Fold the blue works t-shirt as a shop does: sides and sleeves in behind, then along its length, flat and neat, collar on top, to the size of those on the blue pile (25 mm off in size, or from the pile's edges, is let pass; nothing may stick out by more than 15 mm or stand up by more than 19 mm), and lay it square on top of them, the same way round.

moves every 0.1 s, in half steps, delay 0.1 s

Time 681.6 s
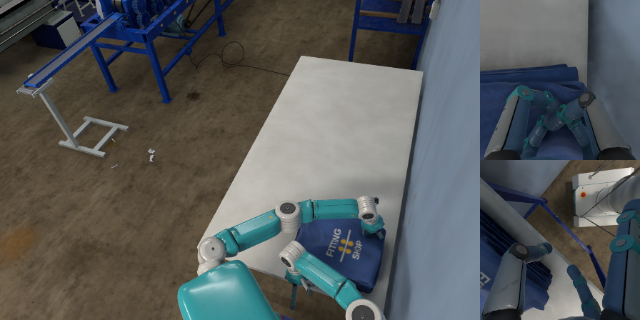C548 R518822387513599495409514539032t500477623i592500612m500523623r404500608e555757332 L602838447533594508588466534000t500490593i504500602m500492604r495500603e512787437

L498502499m500505415r502500415
L500502500m500498411r499500414
L500502500i503500415m500493410r501500415
L498502499i506500414m500491408r499500414
L498502499i512500413m500486412r500500413
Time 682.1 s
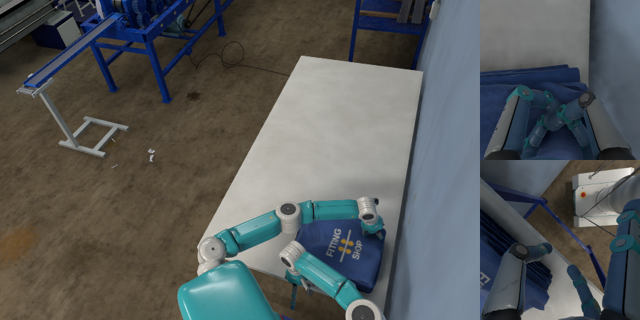C548 R518822387513599495409514539032t500477623i592500612m500523623r404500608e555757332 L602839447533594508588466534000t500490593i504500602m500492604r495500603e512787437

L498502499i516500414m500487413r502500415
L498502499i517500416m500486414r499500414
L498504499m500487414r494500411
L500504500m500488412r488500407
L500506500m500486413r483500411
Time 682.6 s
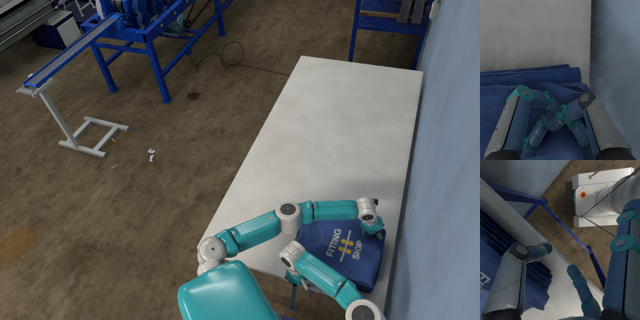C548 R518822387513599495409514539032t500477623i592500612m500523623r404500608e555757332 L602840447533594508588466534000t500490593i504500602m500492604r495500603e512788437

L498496499m500487413r483500413
Lm500485414r481500414
Li516500416m500486413r483500414
Lm500487413
Lm500486414r481500414
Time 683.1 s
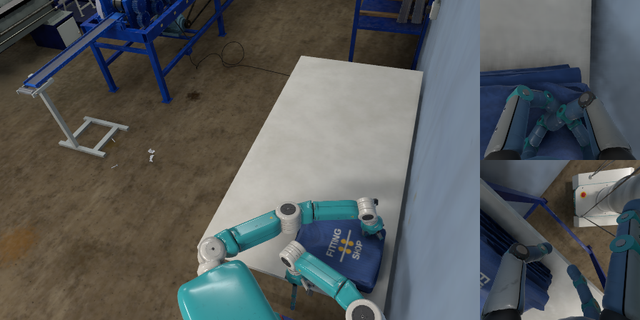C548 R518822387513599495409514539032t500477623i592500612m500523623r404500608e555757332 L602840447533594508588466534000t500490593i504500602m500492604r495500602e512788437

Lm500486413r483500414
L500494500m500487413
L498484499m500486414r482500414
L498474499m500487414r487500413
L498470499i505500416m500491412r499500412
L498468499i500500417m500499413r498500414
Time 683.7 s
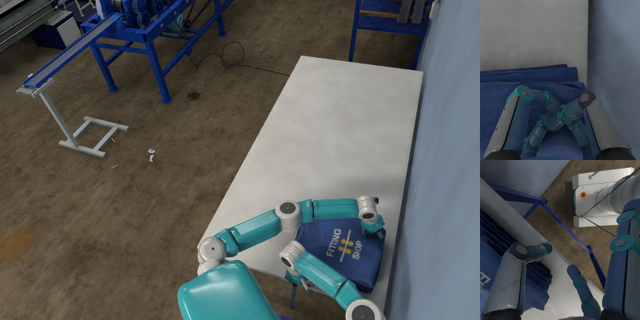C548 R518822387513599495409514539032t500477623i592500612m500523623r404500608e555757332 L602836447533594508588466534000t500490593i504500602m500492604r495500602e512787437

L498468499i498500417m500504415r501500415
L498468499i498500418m500505415r503500414
L498470499m500503414r499500414
L499470497m500505415r501500415
L498470499m500507414r503500414
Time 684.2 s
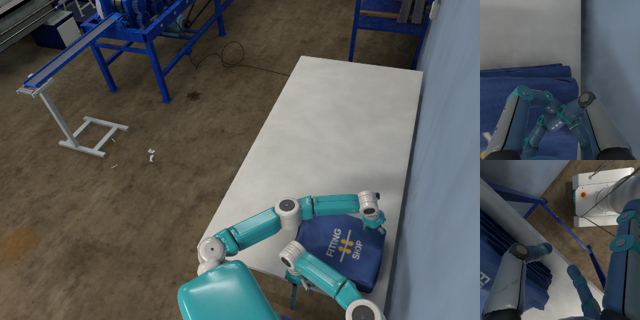C548 R518822387513599495409514539032t500477623i592500612m500523623r404500608e555757332 L602829447533594508588466534000t500490593i504500602m500492604r495500602e512783438

L498474499m500503414r500500414
Lm500505415r501500415
Lm500507414r499500414
L500496500m500503414r500500414
Lm500505415r501500415
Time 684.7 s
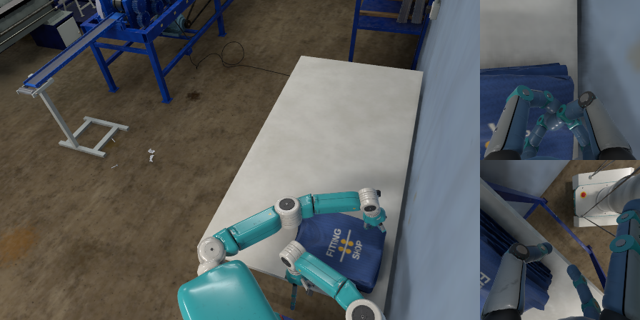C548 R518822387513599495409514539032t500477623i592500612m500523623r404500608e555757332 L602825447533594508588466534000t500490593i504500602m500492604r495500602e512780437

Lm500507414r499500414
L494496493m500504414r500500414
L489492480499500502500m500505415r501500415
L483488472m500503414r499500414
L481486466499500502500m500504414r500500414
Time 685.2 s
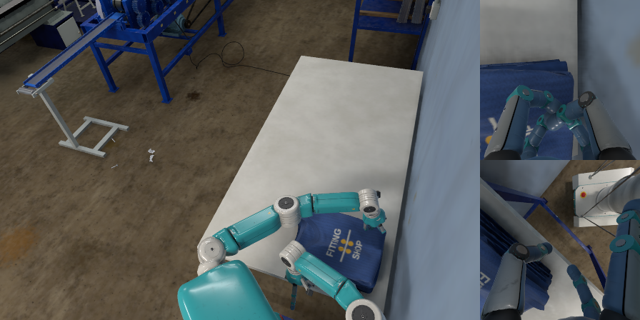C548 R518822387513599495409514539032t500477623i592500612m500523623r404500608e555757332 L600824445532594508588467534000t500490593i504500602m500492604r495500602e511780438

L479486468498498504500m500505415r501500415
L479486468m500503414r499500414
L481486466499500502500m500504414r500500414
L481488468499500502500m500506415r501500415
L481488466498500504500m500503414r499500414
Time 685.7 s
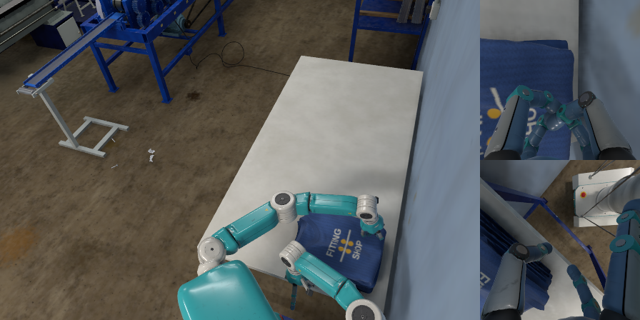C548 R518822387513599495409514539032t500477623i592500612m500523623r404500608e555757332 L596821436530595507588469535000t500490593i504500602m500492604r495500602e509779443

L481486466m500505415r500500414
L483486472499500502500m500506415r501500415
L491492485m500503414r499500414
Lm500505415r500500414
Lm500506415r501500415
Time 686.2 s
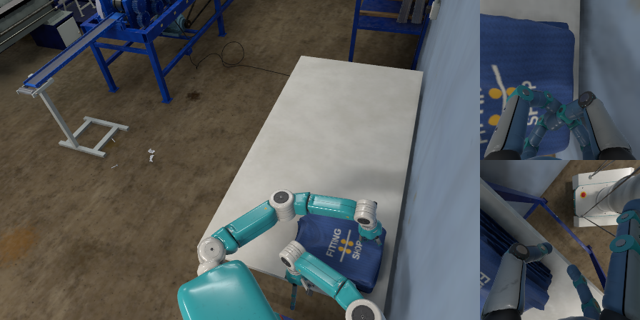C548 R518822387513599495409514539032t500477623i592500612m500523623r404500608e555757332 L592819429529596507589471535000t500490593i504500602m500492604r495500602e508778444

Lm500503414r499500414
L496498494m500505415r500500414
L490500481497500501500m500507414r501500415
L485504468495500502500m500503414r499500414
L485506463495500502500m500505415r500500414
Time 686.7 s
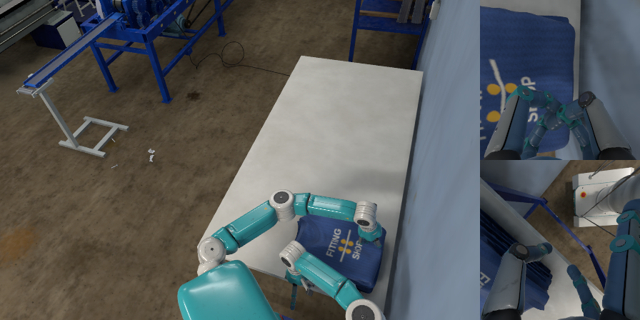C548 R518822387513599495409514539032t500477623i592500612m500523623r404500608e555757332 L591820427528596505589472536000t500490593i504500602m500492604r495500602e508779444

L485506463497500503500m500507414r501500415
L483504463497500503500m500503414r499500414
L483504463495500502500m500505415r500500414
L485504463495500502500m500507414r501500415
L485506463497500503500m500504414r499500414
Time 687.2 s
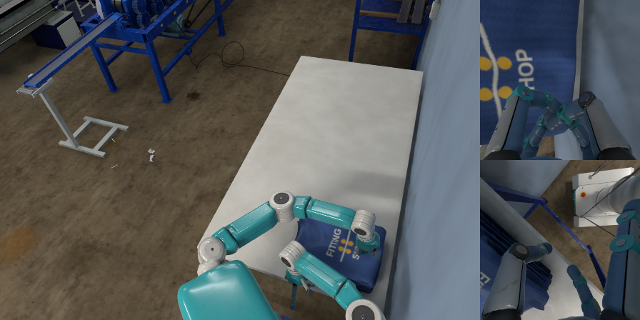C548 R518822387513599495409514539032t500477623i592500612m500523623r404500608e555757332 L587822417526597501590475537000t500490593i504500602m500492604r495500602e508780444

L485506463497500503500m500505415r500500414
L485504463495500502500m500503414r501500415
L484504465m500504414r499500414
L485506463497500503500m500505415r500500414
L485506463495500502500m500503414r501500415
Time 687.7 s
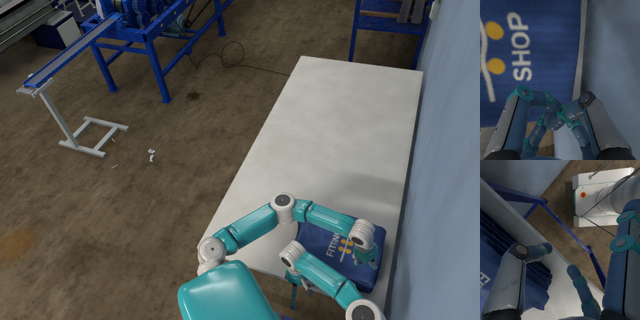C548 R518822387513599495409514539032t500477623i592500612m500523623r404500608e555757332 L583824407524597498590479538000t500490593i504500602m500492604r495500602e508782443

L487504469m500504414r499500414
L492500484497500501500m500506415r500500414
Lm500503414r501500415
Lm500505415r499500414
Lm500506415r500500414
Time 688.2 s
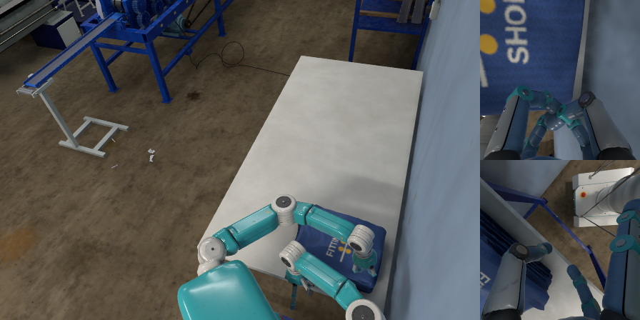C548 R518822387513599495409514539032t500477623i592500612m500523623r404500608e555757332 L581825402523597496590481538000t500490593i504500602m500492604r495500602e509783442

L498498499m500503414r501500415
L498502499m500505415r499500414
L498506499m500506415r500500414
L498508499m500503414r501500415
L498510499m500505415r499500414
L498510499m500507414r500500414
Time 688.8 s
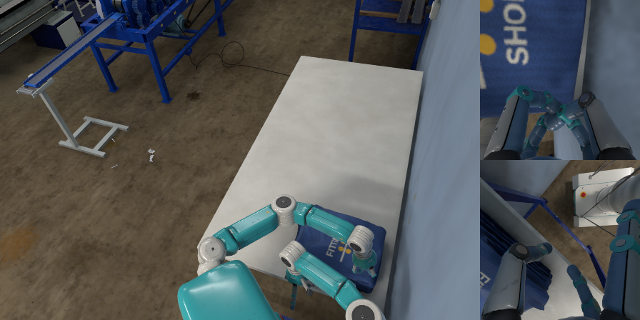C548 R518822387513599495409514539032t500477623i592500612m500523623r404500608e555757332 L581827402523597495590481539000t500490593i504500602m500492604r495500602e509784442

L498508499m500503414r501500415
L498508499m500505415r499500414
L498508499m500507414r500500414
L498508499m500503414r501500415
L499508497m500505415r499500414
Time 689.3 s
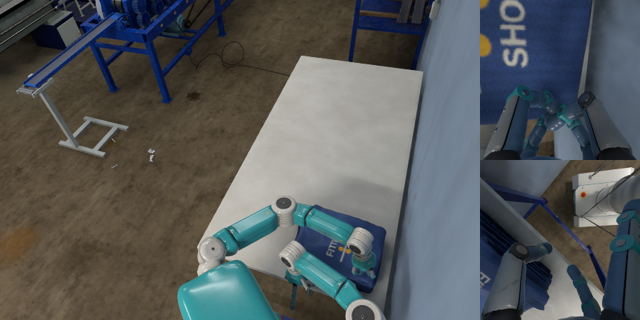C548 R518822387513599495409514539032t500477623i592500612m500523623r404500608e555757332 L581830402522597496590481539000t500490593i504500602m500492604r495500602e509786442

L499508497m500507414r500500414
L500508500m500504414r501500415
L500508500m500505415r499500414
L498508499m500503414r500500414
L498508499m500504414r501500415
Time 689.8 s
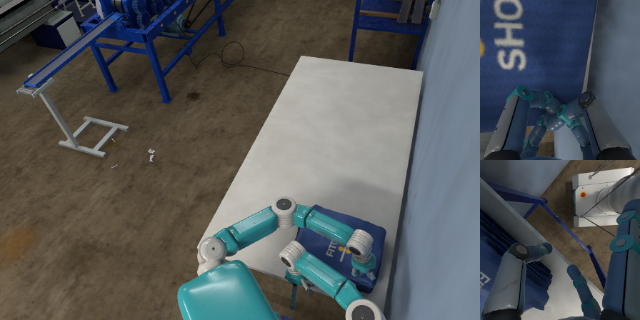C548 R518822387513599495409514539032t500477623i592500612m500523623r404500608e555757332 L581833402523597496590481538000t500490593i504500602m500492604r495500602e509788442

L498508499m500505415r499500414
L498508499m500503414r500500414
L498508499m500504414r501500415
L498506499m500506415r499500414
L498502499m500503414r500500414
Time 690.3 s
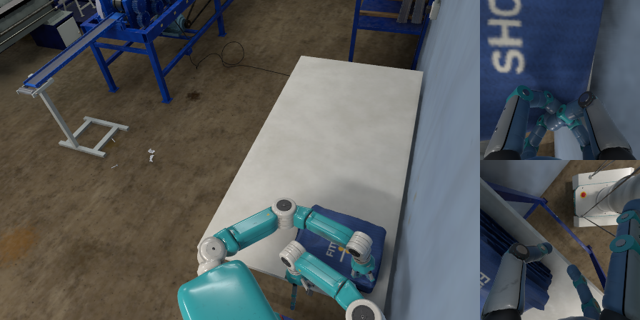C548 R518822387513599495409514539032t500477623i592500612m500523623r404500608e555757332 L581836402522597496590481538000t500490593i504500602m500492604r495500602e509789442

L498502499m500505415r501500415
L498502499m500506415r499500414
L498502499m500503414r500500414
Lm500505415r501500415
L498502499m500506415r499500414
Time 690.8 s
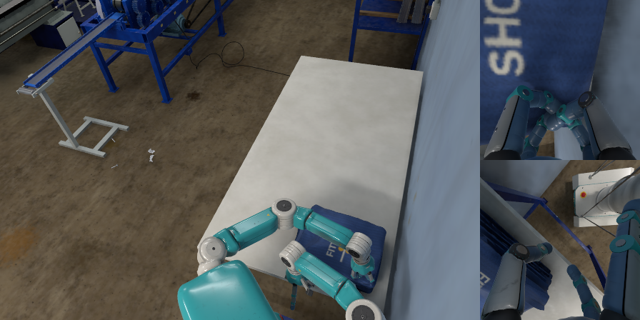C548 R518822387513599495409514539032t500477623i592500612m500523623r404500608e555757332 L581838402523597496590481538000t500490593i504500602m500492603r495500602e508790442

L498502499m500503414r500500414
L500502500m500505415r501500415
L500502500m500500410r499500414
L498502499m500489409r500500414
L498502499i502500416m500489411r501500415
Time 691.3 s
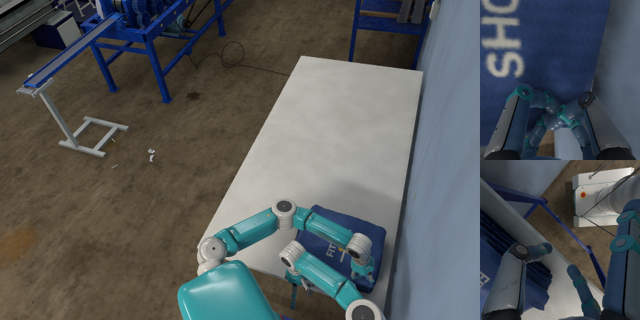C548 R518822387513599495409514539032t500477623i592500612m500523623r404500608e555757332 L581839402523597496590481538000t500490593i504500602m500492603r495500602e508791442

L498502499i509500413r499500414
L498504499i514500413m500486414r500500414
Li516500416m500487414r501500415
L498502499m500488412r497500410
L498502499m500486414r485500409
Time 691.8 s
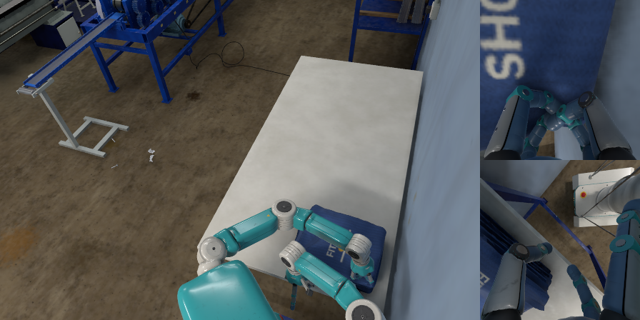C548 R518822387513599495409514539032t500477623i592500612m500523623r404500608e555757332 L581840402522597496590481538000t500490593i504500602m500492603r495500602e508791442

L500502500m500487414r485500411
L498498499m500487413r484500413
L498496499m500486414r482500414
Lm500486413
Lm500487414r483500414
Lm500488412r484500412
